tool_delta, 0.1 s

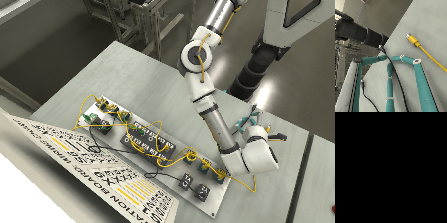R 361 676 304, 33 62 71, -26 79 -56, 16, tips 0 -20 200, 8 2 200, -15 3 199. Base. Camera 688, -2 89 46, 100 2 0

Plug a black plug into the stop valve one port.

R497498499500500500491t500505500i494499500m505502501 B500500500
